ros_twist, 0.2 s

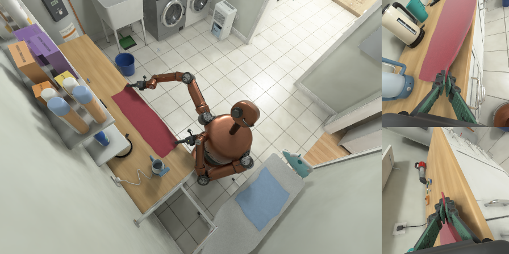R 390 -1003 931, 58 -71 -41, -58 -1 -81, 3. L 394 -261 935, 55 -52 -65, -76 0 -65, 3. Camera 778 101 2450, -35 -24 -91, -75 65 11

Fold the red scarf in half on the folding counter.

right_twist: {linear: {x: 0.030, y: -0.005, z: 0.033}, angular: {x: 0.01, y: 0.34, z: 0.01}}
right_gripper: {position: 0.000}
left_twist: {linear: {x: 0.034, y: 0.000, z: 0.047}, angular: {x: -0.01, y: 0.23, z: 0.00}}
left_gripper: {position: 0.000}
